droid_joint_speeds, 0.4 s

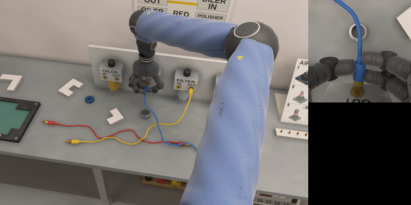R joints 101 15 -117 75 -69 16 60, 905 -56 1013, -1 0 -100, -1 100 0, 8, tips 0 -17 158, 15 11 159, -15 16 159. Torso joints 813. Base. Camera 77 -196 1883, 66 8 -75, 16 -99 3

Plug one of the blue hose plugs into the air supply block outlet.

[0.00, 0.00, 0.00, -0.01, 0.00, 0.00, -0.01, 1.00, 0.000, 0.000, 0.000, 0.000, 0.000, 0.000, 0.000, 0.000, 0.000, 0.000, 0.000, 0.000, 0.000]
